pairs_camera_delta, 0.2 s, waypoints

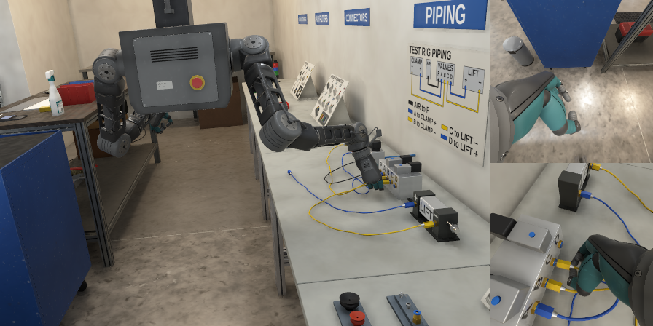R 491 84 1596, 45 60 66, 6 72 -70, 0, tips 15 41 106, 19 50 107, 7 45 63, -10 43 56. L -372 -157 2057, 35 57 74, 80 -59 8, 13, tips 17 -27 106, 17 -67 108, 6 -44 74, -10 -41 66. Base. Camera 1447, -9 -95 -31

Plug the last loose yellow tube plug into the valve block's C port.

R: position x=+19 y=-9 z=-3 rotation rx=+0.1 ry=-0.1 rz=-0.9 thumb thumb_x=+5 thumb_y=+17 thumb_z=-11 index index_x=+4 index_y=-16 index_z=-12 middle middle_x=+0 middle_y=+0 middle_z=+1 ring ring_x=+0 ring_y=+0 ring_z=+0 | L: position x=-1 y=-1 z=+0 grip=+1 thumb thumb_x=+0 thumb_y=+0 thumb_z=+0 index index_x=+1 index_y=+0 index_z=+0 middle middle_x=+0 middle_y=+0 middle_z=+0 ring ring_x=+0 ring_y=+0 ring_z=+0 | base forward=+0 left=+0 turn_left=+0.0
